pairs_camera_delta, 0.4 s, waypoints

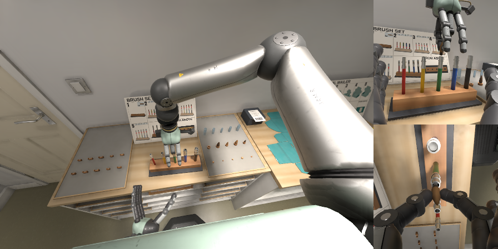R -64 108 580, 0 67 74, 14 74 -66, 7, tips 0 -13 145, 23 78 145, 0 12 146, -23 78 145. L -124 268 482, 19 -90 39, 98 15 -14, 126, tips 0 76 145, 23 -74 147, 0 -74 147, -23 -74 147. Base. Head -8 48. Camera 701, 0 -67 -74

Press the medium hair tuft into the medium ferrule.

R: position x=+2 y=+0 z=+3 rotation rx=-2.9 ry=+0.3 rz=-0.3 grip=-7 thumb thumb_x=+0 thumb_y=+7 thumb_z=-3 index index_x=+0 index_y=+0 index_z=+0 middle middle_x=+0 middle_y=-12 middle_z=-5 ring ring_x=+0 ring_y=+0 ring_z=+0 | L: position x=+0 y=+0 z=+0 rotation rx=+0.0 ry=-0.3 rz=+0.2 thumb thumb_x=+0 thumb_y=+0 thumb_z=+0 index index_x=+0 index_y=-1 index_z=+0 middle middle_x=+0 middle_y=+0 middle_z=+0 ring ring_x=+0 ring_y=+0 ring_z=+0 | base forward=+0 left=+1 turn_left=+0.0
